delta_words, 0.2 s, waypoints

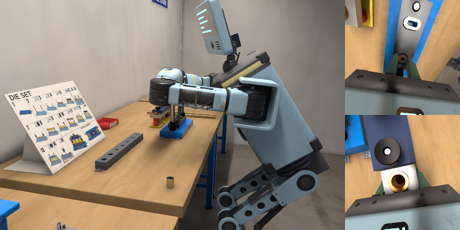R -33 402 1676, -12 88 -46, -97 0 25, 56. L 21 347 1386, 0 100 0, 97 0 -26, 23. Base. Camera 420, 0 23 97, 100 -2 0

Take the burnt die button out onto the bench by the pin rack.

R up 1 away 3 cw 1 close 10 L left 1 tipaway 0 close 9 B500500500
